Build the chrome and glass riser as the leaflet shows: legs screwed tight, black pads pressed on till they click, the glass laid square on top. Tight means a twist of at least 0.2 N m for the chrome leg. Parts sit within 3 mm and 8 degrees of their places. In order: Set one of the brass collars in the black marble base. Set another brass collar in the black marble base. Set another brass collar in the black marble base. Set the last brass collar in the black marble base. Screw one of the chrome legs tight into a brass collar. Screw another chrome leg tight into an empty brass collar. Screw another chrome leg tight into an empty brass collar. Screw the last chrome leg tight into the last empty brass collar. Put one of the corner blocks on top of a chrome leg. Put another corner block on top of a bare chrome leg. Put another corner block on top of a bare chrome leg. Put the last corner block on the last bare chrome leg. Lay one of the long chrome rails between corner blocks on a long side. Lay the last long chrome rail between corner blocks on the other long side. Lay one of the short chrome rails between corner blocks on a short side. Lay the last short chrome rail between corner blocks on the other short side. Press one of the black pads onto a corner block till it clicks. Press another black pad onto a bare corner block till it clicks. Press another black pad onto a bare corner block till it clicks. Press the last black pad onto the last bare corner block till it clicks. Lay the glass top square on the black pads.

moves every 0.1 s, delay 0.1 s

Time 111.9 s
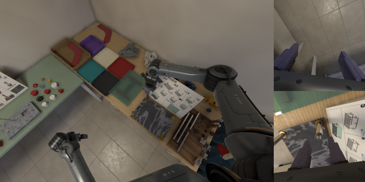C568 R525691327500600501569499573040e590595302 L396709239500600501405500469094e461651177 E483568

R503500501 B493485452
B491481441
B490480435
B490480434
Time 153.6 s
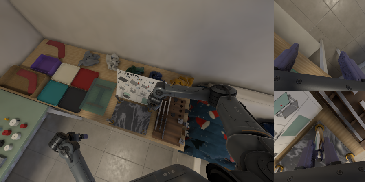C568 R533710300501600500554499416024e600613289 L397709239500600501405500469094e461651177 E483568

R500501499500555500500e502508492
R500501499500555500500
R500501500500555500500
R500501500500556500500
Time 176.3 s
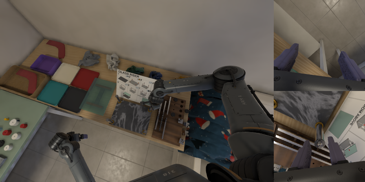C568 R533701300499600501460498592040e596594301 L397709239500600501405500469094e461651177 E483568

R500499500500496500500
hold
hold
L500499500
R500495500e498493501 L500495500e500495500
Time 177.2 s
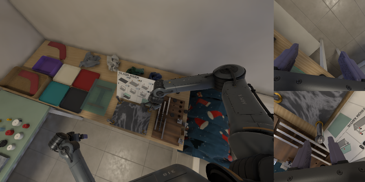C568 R533701300499600501454498589040e595594301 L397709239500600501405500469094e461652176 E483568

R500489500e499489500 L500489500e500488501
hold
hold
hold
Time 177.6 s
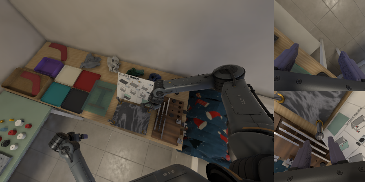C568 R533701300499600501454498589040e595593301 L397709239500600501405500469094e461651177 E483568

hold
R500500500
B500502504
B500507516
B501513533
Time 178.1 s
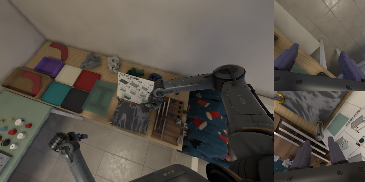C568 R533701300499600501454498589040e596593301 L397709240500600501405500469094e461651177 E483568

B501520549
B501525560
B501527564
B501526563
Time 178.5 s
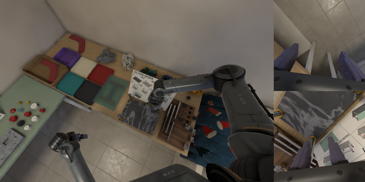C568 R533701300499600501454498589040e595593301 L396709239500600501405500469094e461651176 E483568

B500523557
B500518546
B501512531
B501505514
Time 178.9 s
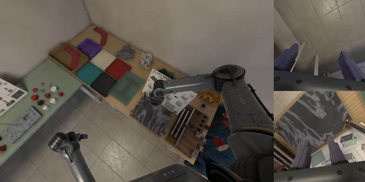C568 R533701300499600501454499589040e595593302 L396709239500600501405500469094e461651177 E483568

hold
hold
hold
hold
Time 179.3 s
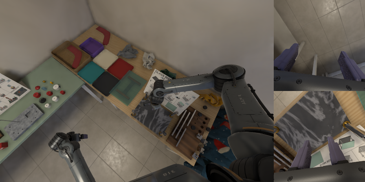C568 R533701300499600501454498589040e595593301 L397709239500600501405500469094e461651177 E483568

hold
hold
R508502492500503500519
R517505482500507500500
R530509470500512500500
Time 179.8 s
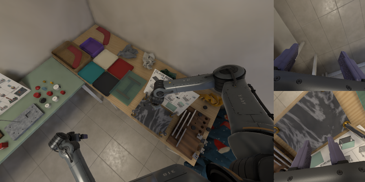C568 R535702298499600501457498590040e599594300 L397709239500600501405500469094e461651176 E483568

R539511463500516500500
R544512458500517500500
R545512456500518500500
R544513455500518500500
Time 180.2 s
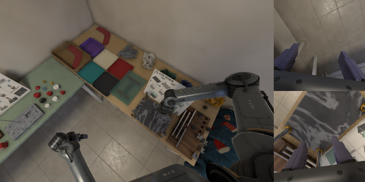C568 R552707281499600501479498598059e616596290 L397709239500600501405500469094e461651177 E483568

R544514455500518500500
R542515454500518501500
R541515453500518501500e530496469
R541514454500517500500e528495468
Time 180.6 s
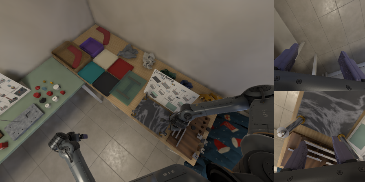C568 R571713261499600502507499600059e631596276 L397709239500600501405500469094e461651177 E483568

R541513455500517500500e528495465
R541512453500518500500e525495465
R540512454500518501500e519497468
R541514456500518501500e514499474
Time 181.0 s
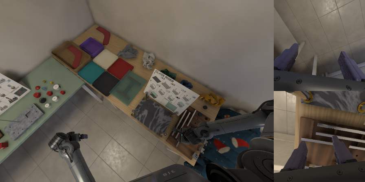C568 R587718243500600501530499595059e640595265 L397709239500600501405500469094e461651177 E483568

R543516458500518500500e510502477
R542515456500518500500
R541515453500518500500
R539516455501517501500
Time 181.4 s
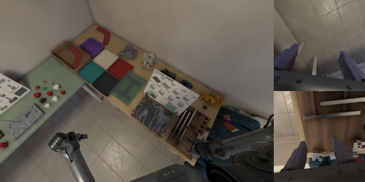C568 R608725221500600501558499581059e645597253 L397709239500600501405500469094e461651177 E483568

R536518459501516500500e499518480
R524520473500510500500
R510520487
R501513498
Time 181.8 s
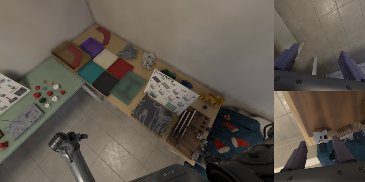C568 R621732206500600501572499569059e644603247 L397709239500600501405500469094e461650177 E483568

hold
hold
hold
R501508502
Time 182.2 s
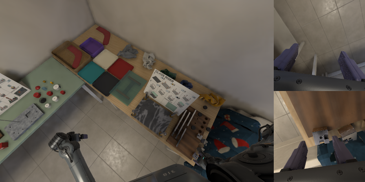C568 R621736205500600501572499569059e642606246 L397709239500600501405500469094e461651176 E483568

R503516503
R502519502
R501519501
R501517500
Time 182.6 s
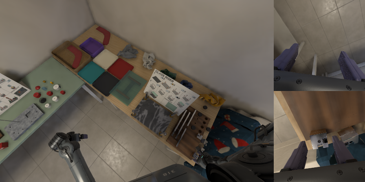C568 R622741206500600501572499569059e640610246 L397709239500600501405500469094e461651176 E483568

R501513500
R501507500
hold
hold
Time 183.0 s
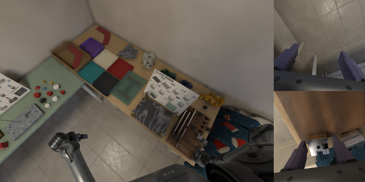C568 R622747206500600501572499569059e638614244 L397709239500600501405500469094e461651176 E483568

R500500500500501500469
hold
hold
hold
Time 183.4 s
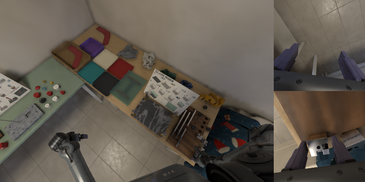C568 R622747206500600501573499569049e638614244 L397709239500600501405500469094e461651176 E483568

hold
hold
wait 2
R499487501500499500500
R496474503
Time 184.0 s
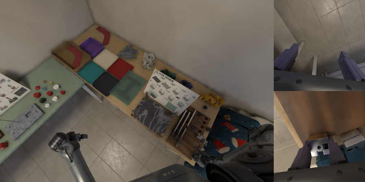C568 R622747206500600501573499569040e638614244 L397709239500600501405500469094e461651176 E483568

R486464511500499500500
R473458518500498500500
R463458525500498500500
R459461528500498500500
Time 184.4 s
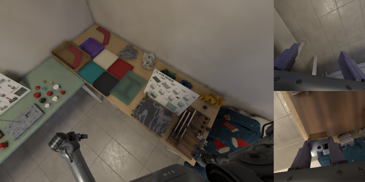C568 R614730212500600501571499571040e644603248 L397709239500600501405500469094e461651176 E483568

R457463529500498500500
R457463529500498500500
R459462527500498500500
R460462526500498501500
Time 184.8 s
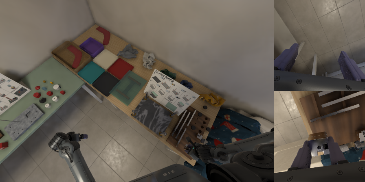C568 R595713225501600501569499573040e647592252 L397709239500600501405500469094e461651176 E483568

R460466526500498501500
R458470527500498500500
R457478527500498500500e481519528
R456488527e466531544
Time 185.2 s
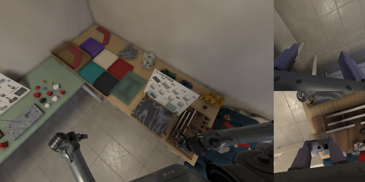C568 R575698237500600501566499575040e644592260 L397709239500600501405500469094e461651176 E483568

R455495531500498500500e449535555
R452500534500498499500
R449502536499498498500
R448502535499498499500
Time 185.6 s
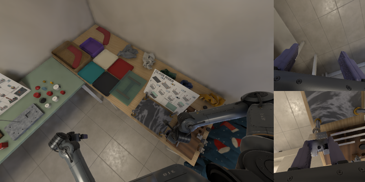C568 R557696250499600502564499577040e627603276 L397709239500600501405500469094e461651176 E483568

R449501536500498499500e445511533
R449500537e444499534
R447499538500498500500e442487534
R445499537e444487527
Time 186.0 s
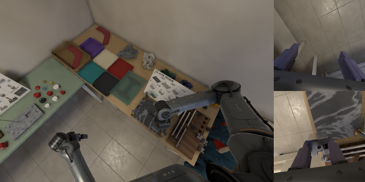C568 R534697266500600501562499578040e602608292 L397709239500600501405500469094e461651176 E483568

R444500536500498500500e444485522
R444501536500498500500e446487515
R446502538500498501500e452493507
R449504535500498501500
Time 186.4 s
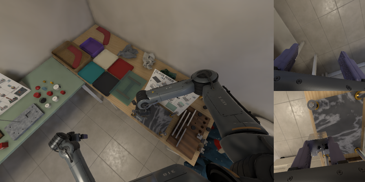C568 R510697282501600501560499580040e577602302 L397709239500600501405500469094e461651176 E483568

R459508527501498500500
R475515515
R491516506
R499509501
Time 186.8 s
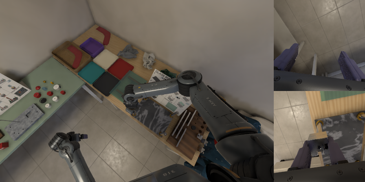C568 R495702292501600501558499581040e560603301 L397709239500600501405500469094e461651176 E483568

hold
hold
hold
R501500500
hold
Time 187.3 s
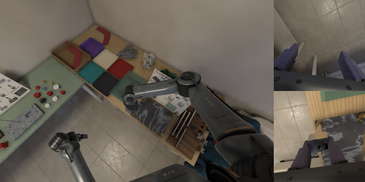C568 R494703292500600502558498582040e560604300 L397709239500600501405500469094e461651177 E483568

R501500500
R502500500
hold
hold
hold
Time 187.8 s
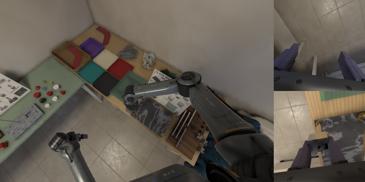C568 R495704292500600502558498581040e560604301 L397709239500600501405500469094e461651177 E483568

hold
R501499499
R502500499499500500500
R502501499
R502502499
R501503499
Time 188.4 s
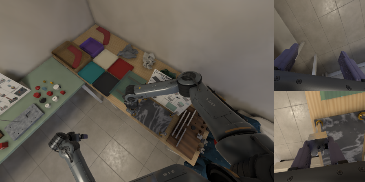C568 R496704292500600501558499581040e561604301 L397709239500600501405500469094e461651176 E483568

R501504500
R500504500
R501505499
R500505499
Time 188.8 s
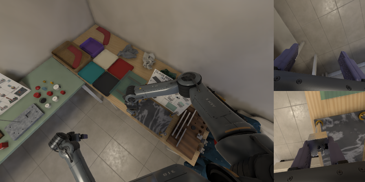C568 R496706292500600501558499581040e561605300 L397709239500600501405500469094e461651176 E483568

R501504499500500500516
hold
hold
hold
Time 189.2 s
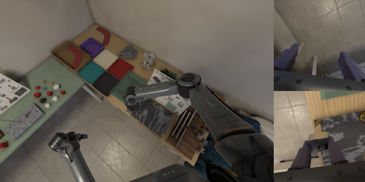C568 R496707292500600501558499581040e561606300 L397709239500600501405500469094e461651176 E483568

hold
hold
hold
hold
hold
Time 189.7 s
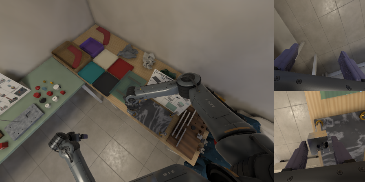C568 R496707292500600501558499581056e561606300 L397709239500600501405500469094e461651176 E483568

hold
R499499500
hold
R499500500
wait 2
R502489499500501500500
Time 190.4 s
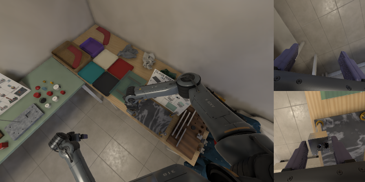C568 R496707292500600501558499581056e561605300 L397709239500600501405500469094e461651176 E483568

R507478497499505500505
R522478490498516502500
R540485480496526503500
R553493472495530502500
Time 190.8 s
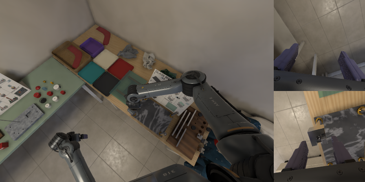C568 R500700290499600500567501574056e568603301 L396709240500600501405500469094e461651176 E483568

R555498470495530502500
R553502470495530503497
R552502472495530503500
R552503472496529503507
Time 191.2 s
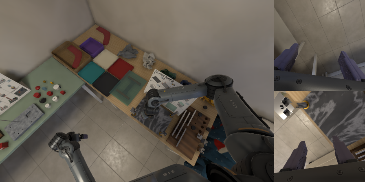C568 R523698277493600495593508537061e596605296 L397709239500600501405500469094e461651177 E483568

R552504472496529503500e564488466
R552506471495529503500e561482462
R551508472495529503500
R551512471496529503500
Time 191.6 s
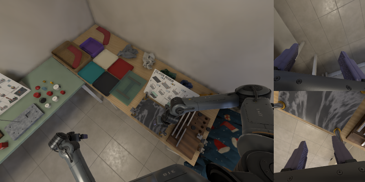C568 R549700264485599492598514487058e630598276 L397709239500600501405500469094e461651177 E483568

R552516472496529503500
R552517472496529503500
R552518472496529503500
R552520473496529504500
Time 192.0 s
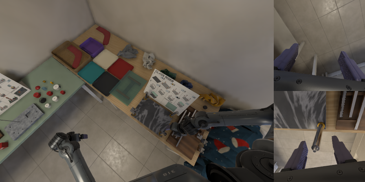C568 R569706253479598494585515449058e643590262 L397709239500600501405500469094e461651177 E483568

R552521476496529504500
R552520476496529503500
R552518474496529503500
R552517473496529503500
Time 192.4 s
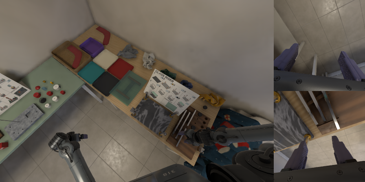C568 R595716240472596499549514414058e649584252 L397709239500600501405500469094e461651177 E483568

R553517473496529502500
R551517474496529502500
R550516475497529503500
R551516475497529503500
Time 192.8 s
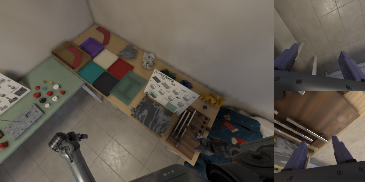C568 R615722229470595505512509401058e649587249 L397709239500600501405500469094e461651177 E483568

R552517474496529502500e494530485
R549520476496529502500e491536480
R542523480496528503500
R524524488497518502500
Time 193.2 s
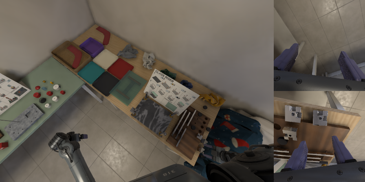C568 R637730218470594513468503405058e646600242 L397709239500600501405500469094e461651176 E483568

R508523497
R500515503
hold
R501501500
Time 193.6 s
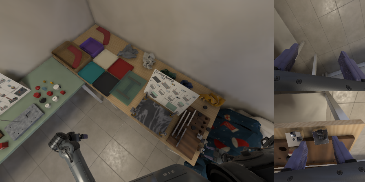C568 R643739216470594516454500411058e643610235 L397709239500600501405500469094e461651176 E483568

hold
hold
R495508501
R491516502499501500500
